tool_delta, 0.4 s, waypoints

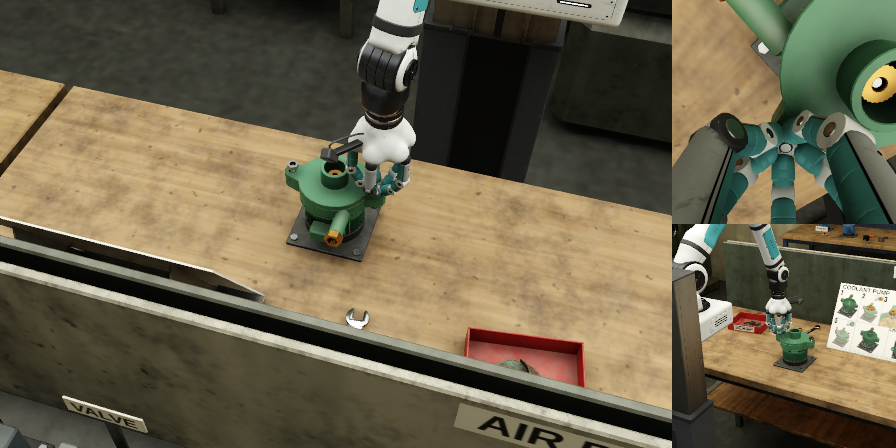R 78 955 899, 0 100 0, 38 0 92, 13, tips 0 -13 146, 13 -7 146, 9 13 145, -9 11 146, -12 -4 146. Base. Camera 1090, 1 76 65, 100 -1 0

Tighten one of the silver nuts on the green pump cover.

R501500500500500496501t500499500i501500501m500500501r500501500l499500500 B500500500
